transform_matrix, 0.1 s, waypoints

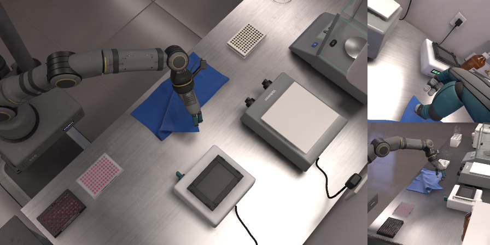R 500 394 973, 7 9 -99, 86 -52 1, 28, tips 13 19 104, 17 60 105, 3 60 105. Camera 862 -77 2295, -26 30 -92, 74 67 1
matrix: 0.513 0.856 0.067 0.500 0.851 -0.517 0.085 0.394 0.108 0.014 -0.994 0.973; gripper: 0.028; thumb: 0.013 0.019 0.104; index: 0.017 0.060 0.105; middle: 0.003 0.060 0.105

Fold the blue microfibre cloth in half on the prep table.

matrix: 0.515 0.856 0.043 0.507 0.854 -0.517 0.064 0.392 0.077 0.003 -0.997 0.954; gripper: 0.029; thumb: 0.013 0.018 0.104
